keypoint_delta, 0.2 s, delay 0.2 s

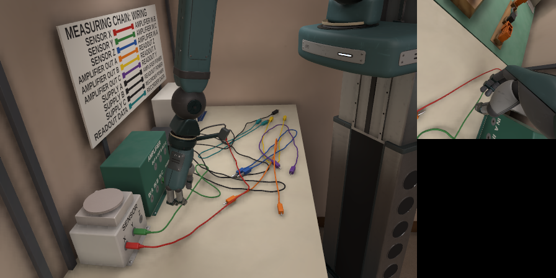R -101 459 647, 0 89 45, -46 40 -79, 26, tips 15 26 125, 24 67 126, 7 67 126. Base. Camera 567, -4 44 90, 100 9 0

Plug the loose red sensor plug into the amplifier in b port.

R528493625536516463506506484t500500500i500500500m500500500 B500500500
